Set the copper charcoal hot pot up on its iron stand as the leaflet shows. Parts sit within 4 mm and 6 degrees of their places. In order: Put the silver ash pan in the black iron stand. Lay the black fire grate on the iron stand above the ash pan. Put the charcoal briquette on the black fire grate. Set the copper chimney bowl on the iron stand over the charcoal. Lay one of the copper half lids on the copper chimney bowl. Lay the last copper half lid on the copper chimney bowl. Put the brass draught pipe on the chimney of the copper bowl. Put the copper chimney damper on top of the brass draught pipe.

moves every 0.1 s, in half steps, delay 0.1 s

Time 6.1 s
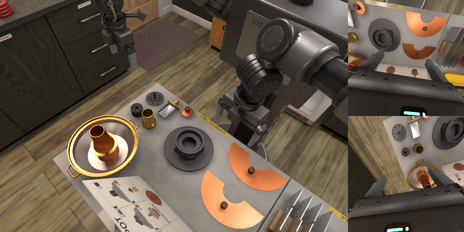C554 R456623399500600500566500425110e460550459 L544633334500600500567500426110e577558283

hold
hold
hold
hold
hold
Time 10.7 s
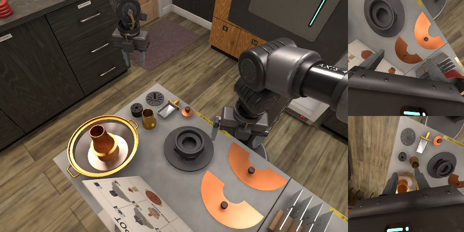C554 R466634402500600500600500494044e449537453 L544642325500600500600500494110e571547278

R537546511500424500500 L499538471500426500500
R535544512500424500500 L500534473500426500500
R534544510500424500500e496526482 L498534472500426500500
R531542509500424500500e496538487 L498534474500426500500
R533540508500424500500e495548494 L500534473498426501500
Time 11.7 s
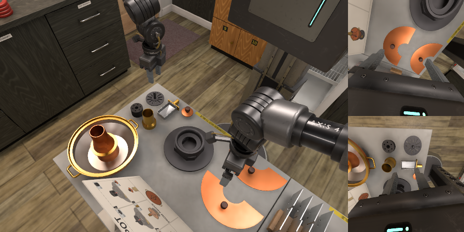C554 R482655408500600500536500593044e448555447 L544660312500600500538500593110e580564272

R534544510500424500500 L501540475500426500500
R534546510500424500500 L500538473498424501500
R537548511500424500500 L501538470500426500500
R538552510500424500500 L501540470500426500500e518530496
R541554511500424500500e509566491 L502544468500426500500e519530493
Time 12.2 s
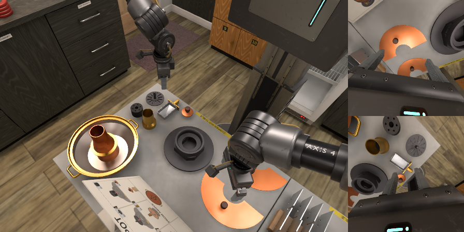C554 R490667410500600500474500596044e449566442 L544669305501600500477500597110e584572271

R544558512500424500500 L503546465498426501500
R547564515500426500500 L501550462498426501500
R546570513500442500500 L499556462498438501500
R542574513499460498500 L499560465500452500500e522550505
R531568509499480498500 L499556471500472500500
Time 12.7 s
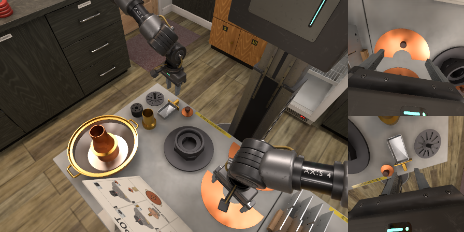C554 R500682413500600501429500571044e452584439 L544682297501600500430501571110e589582271

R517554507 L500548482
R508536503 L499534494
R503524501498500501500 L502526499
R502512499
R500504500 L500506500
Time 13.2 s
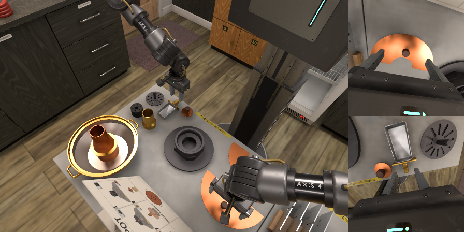C554 R503691414500600500427500568044e455591441 L544690295501600500426501568110e590587272

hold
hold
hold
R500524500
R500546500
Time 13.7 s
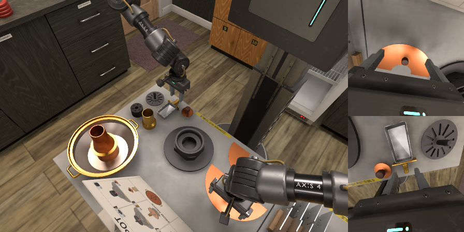C554 R503692414500600500427500568044e455592441 L544690295501600500426501568110e590588272

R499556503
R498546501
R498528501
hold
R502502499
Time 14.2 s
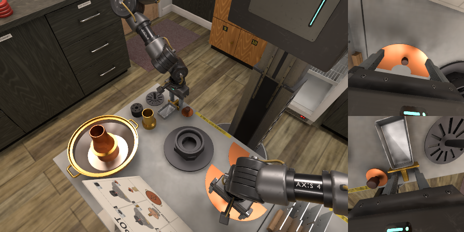C554 R502702414500600500427500568044e458597443 L544690295501600500426501568110e590588272

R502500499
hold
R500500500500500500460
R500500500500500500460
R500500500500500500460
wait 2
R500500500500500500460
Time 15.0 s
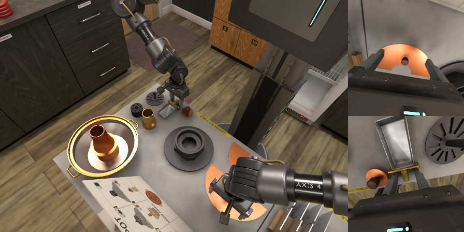C554 R503702414500600500427500568033e458598443 L544690295501600500426501568110e590588272

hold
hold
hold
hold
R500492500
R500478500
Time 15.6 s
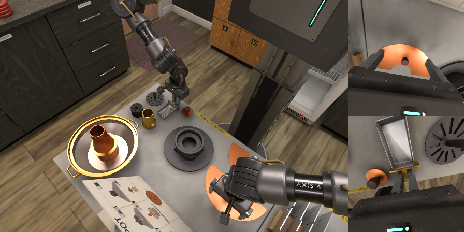C554 R503701414500600500427500568013e458597443 L544690295501600500426501568110e590588272

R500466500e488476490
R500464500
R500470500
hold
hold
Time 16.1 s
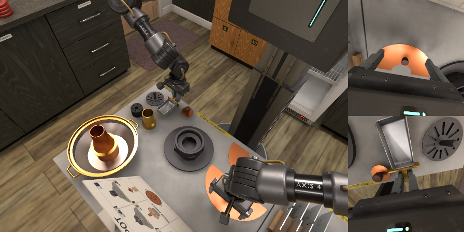C554 R503695414500600500427500568013e456593441 L544690295501600500426501568110e590588272

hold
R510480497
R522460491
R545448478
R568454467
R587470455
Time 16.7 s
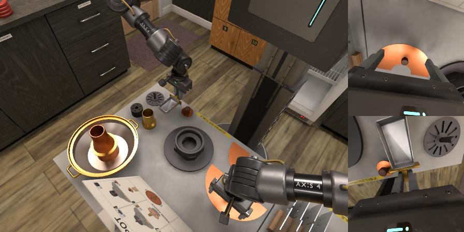C554 R508688412500600500427500568013e457592431 L544690295501600500426501568110e590588272

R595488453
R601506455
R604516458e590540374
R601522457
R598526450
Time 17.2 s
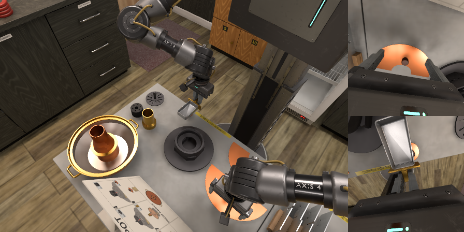C554 R531687401500600500427500568013e475600400 L544690295501600500426501568110e590588272

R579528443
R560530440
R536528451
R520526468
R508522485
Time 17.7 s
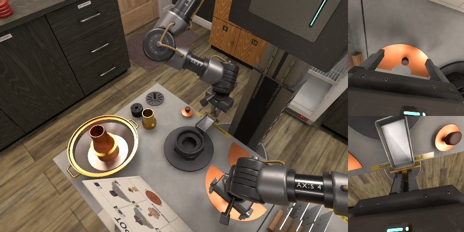C554 R546694389500600501427500568013e489606390 L544690295501600500426501568110e590588272

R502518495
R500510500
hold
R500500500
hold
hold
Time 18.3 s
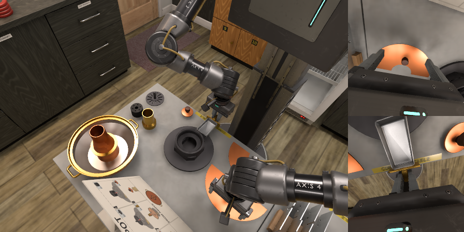C554 R547697387500600500427500568013e489608391 L544690295501600500426501568110e590588272

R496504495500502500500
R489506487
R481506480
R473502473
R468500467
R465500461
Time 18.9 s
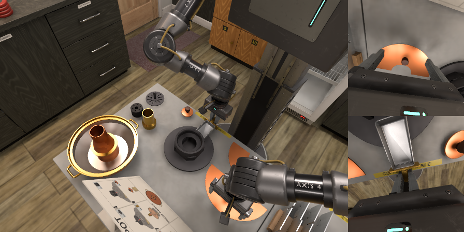C554 R543699383500600500427500569013e486606393 L544690295501600500426501568110e590588272

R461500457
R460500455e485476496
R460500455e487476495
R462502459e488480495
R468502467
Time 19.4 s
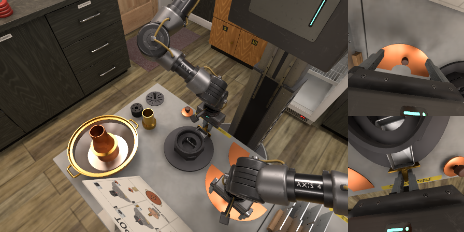C554 R534699373500600500427500569013e483601392 L544690295501600500426501568110e590588272

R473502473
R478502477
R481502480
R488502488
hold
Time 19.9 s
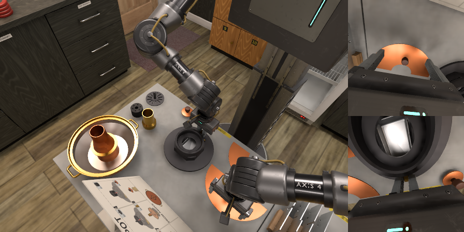C554 R528699367500600500427500569013e481599392 L544690295501600500426501568110e590588272

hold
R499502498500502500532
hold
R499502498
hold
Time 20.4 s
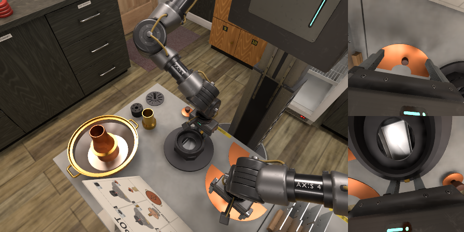C554 R528699367500600500428500569045e481599392 L544690295501600500426501568110e590588272

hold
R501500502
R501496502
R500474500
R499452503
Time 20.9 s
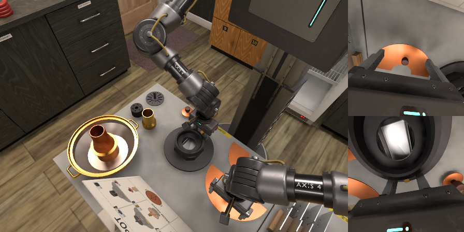C554 R528698367500600500428500569045e481598392 L544690295501600500426501568110e590588272

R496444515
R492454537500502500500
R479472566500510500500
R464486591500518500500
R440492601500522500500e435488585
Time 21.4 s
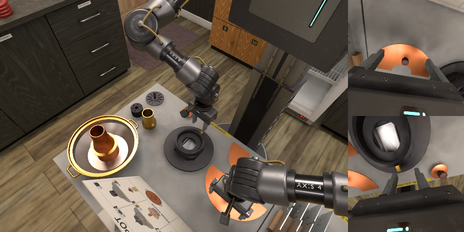C554 R525688378500600500432500573045e473593398 L544690295501600500426501568110e590588272

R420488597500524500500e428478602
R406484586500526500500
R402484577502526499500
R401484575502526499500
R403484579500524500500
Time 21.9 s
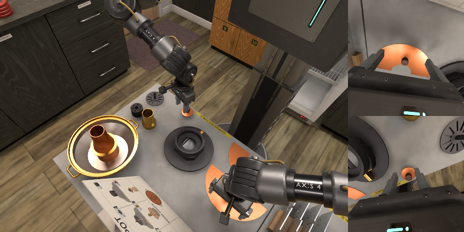C554 R503685398500600500448500586045e456587425 L544690295501600500426501568110e590588272

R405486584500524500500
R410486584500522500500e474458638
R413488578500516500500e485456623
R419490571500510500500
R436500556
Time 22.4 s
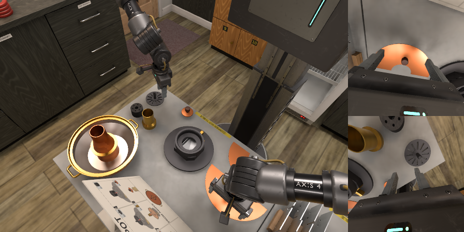C554 R482682417500600500462500592045e450577457 L544690295501600500426501568110e590588272

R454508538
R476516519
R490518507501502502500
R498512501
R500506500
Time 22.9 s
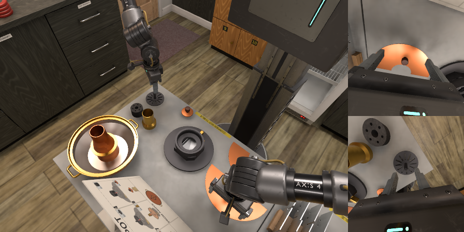C554 R476685422500600500463500593045e451577464 L544690295501600500426501568110e590588272

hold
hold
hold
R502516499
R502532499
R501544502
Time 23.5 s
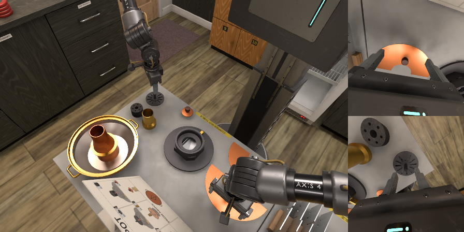C554 R476688422500600500463500593045e452579464 L544690295501600500426501568110e590588272

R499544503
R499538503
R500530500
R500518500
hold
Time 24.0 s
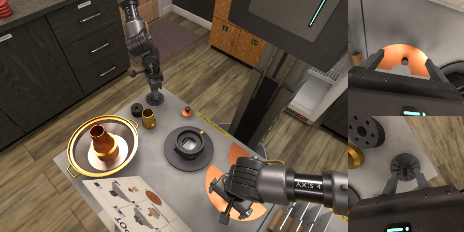C554 R476696422500600500463500593045e453585462 L544690295501600500426501568110e590588272

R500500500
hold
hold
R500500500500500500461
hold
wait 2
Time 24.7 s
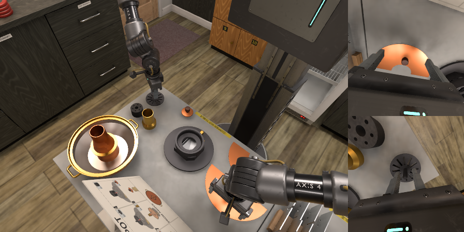C554 R476696422500600500463500593018e453585463 L544690295501600500426501568110e590588272

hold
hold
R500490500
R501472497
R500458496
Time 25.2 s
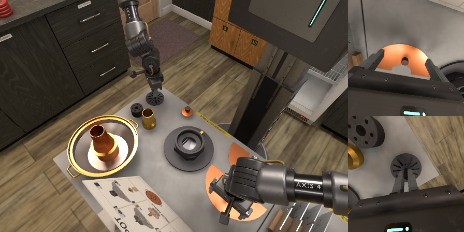C554 R476695422500600500463500593011e453584463 L544690295501600500426501568110e590588272

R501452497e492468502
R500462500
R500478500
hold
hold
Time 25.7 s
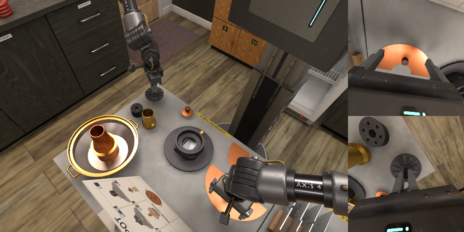C554 R476687422500600500463500593011e451579463 L544690295501600500426501568110e590588272

hold
R511484486
R524472466500498500500
R537464435
R548466412500498500500
